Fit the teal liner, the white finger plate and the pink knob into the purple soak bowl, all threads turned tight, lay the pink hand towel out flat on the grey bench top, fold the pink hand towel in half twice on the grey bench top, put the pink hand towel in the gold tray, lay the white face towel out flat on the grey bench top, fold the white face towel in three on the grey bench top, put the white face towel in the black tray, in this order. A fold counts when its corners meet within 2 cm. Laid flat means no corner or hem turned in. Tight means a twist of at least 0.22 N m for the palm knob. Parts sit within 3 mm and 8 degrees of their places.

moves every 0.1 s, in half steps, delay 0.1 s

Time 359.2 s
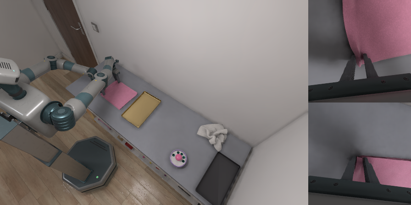C555 R405818535512599491576485437026e399728459 L373818496511599490576485436026e283733516

L505500493
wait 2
L499500497
hold
R503500492500500500494 L499500497500500500494
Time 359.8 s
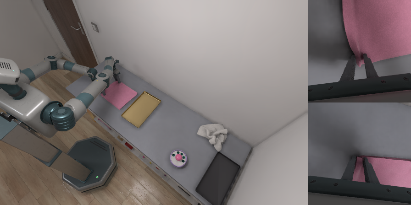C555 R405818534512599491576485437026e401728458 L373818496511599490576485436026e283733515

R504500491 L502500497
R507500490500500500490 L503500495500500500492
R507500490 L507500493e510496500
R508500488500500500491 L507500493502500501492
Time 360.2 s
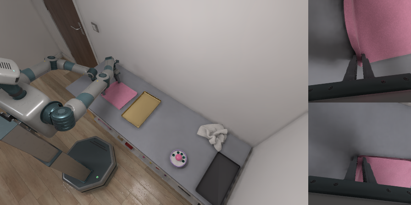C555 R406818534512599490576484437017e402728458 L374818495512599489575484436015e284733515

R508500488 L507500493
L505502493
R506500492
L501502496500500500500
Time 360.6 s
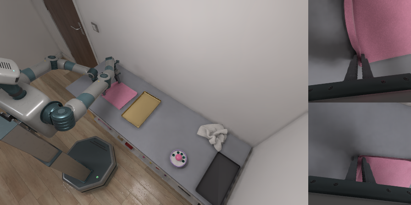C555 R407818533512599490576484437014e404728457 L375818495512599490575485436012e285732515

L501502496500500500504
L501502496500500500490
hold
hold
L499502497
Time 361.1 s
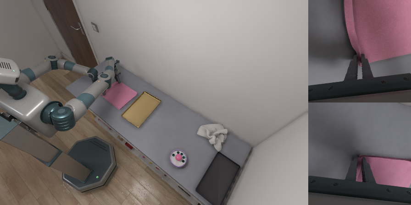C555 R407818533512599490576484437014e404728457 L375817495512599489575484436011e285732515

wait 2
R506488492502502501500 L502490494502500501500
R511472488 L507476490503500502500
R517454483502500504500 L516458484504500505500
R522442479503500507500 L522448479504500505500
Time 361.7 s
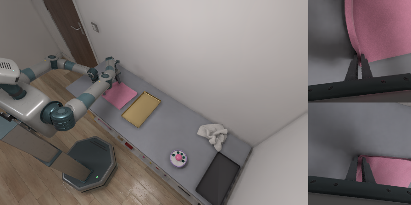C555 R408816532512599491576485436014e411727455 L375815494512599490576485436009e286731516

R527438472503500507500 L527440475504500505500
R530440470504500505500e570486469 L529442472504500505500
R533444467504500505500 L534446468505500506500
R538450463504500505500 L540452467505500506500
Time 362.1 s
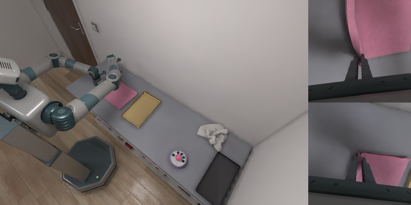C555 R412806528509599494576489436014e426724449 L380806490509599492576488436009e294726516

R545456460503500507500 L544456465504500505500
R547462460503500507500 L547460464504500505500
R550470457503500507500 L547468460504500505500
R551478455504500505500 L547476457505500506500
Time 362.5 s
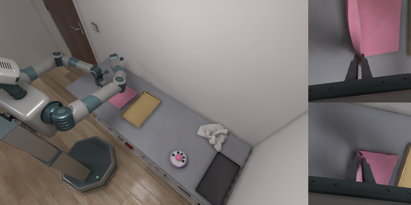C555 R420798522506600496577493436014e439722441 L388798484506600495576492436009e305722513

R552486453 L548484455
R552494453502500504500 L549492454505500503500
R550504452504500505500 L549502454505500503500
R549512454504500505500 L549510454507500505500
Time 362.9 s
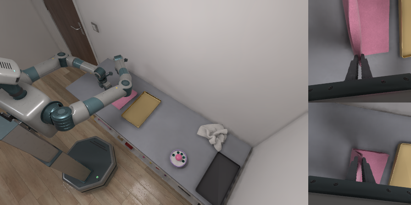C555 R430796514503600498577496436014e449722431 L397796476503600497576496436009e317721508

R545520456504500505500 L547520457505500506500
R543526462504500505500 L544528458505500506500
R539536464504500505500 L537536465
R534544468504500505500 L532542468505500503500
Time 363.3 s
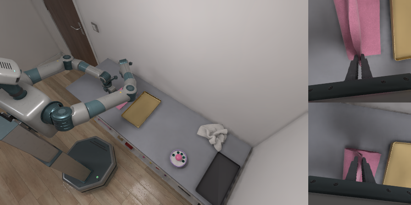C555 R438800507500600501577500436014e456725422 L405800469499600500576501436009e329723500

R527546475504500505500 L525546478505500503500
R521544480504500505500 L520546482505500503500
R515538486 L514538487505500503500
R511530488503500502500 L508528491
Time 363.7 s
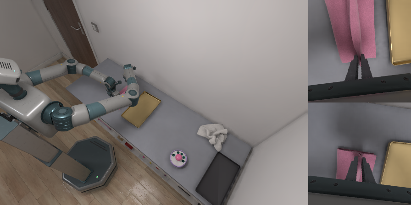C555 R444809502497600503577504436014e458729416 L410808465496600502576504436009e335727494

L502516494
R501506496 L499506497
hold
hold
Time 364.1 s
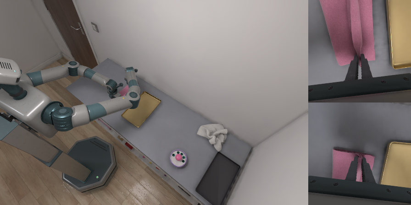C555 R445812501496600504577506436014e458730415 L411811464496600503576505436009e336728492

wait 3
R496498499 L496498499
R494498501 L494498501
hold
hold
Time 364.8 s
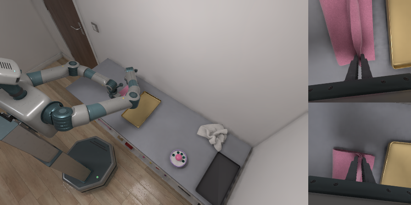C555 R444812501496600504577506436014e458730415 L411811464496600503576505436009e336728493

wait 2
R501496496
R503496492498500499514 L499500497500500500515
R508496488496500495500 L506500492498500496500
R511498488494500491517 L511500488493500493527
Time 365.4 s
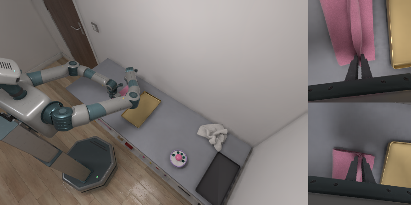C555 R445812501496600503577505436028e458730415 L411811464496600503576505436024e336728492

R512498486492500490500 L513498485491500489500
R512496486491500489514 L513498485491500489515
R512494486491500489500 L513498485491500489500
R513494485491500489515 L515496486491500489515
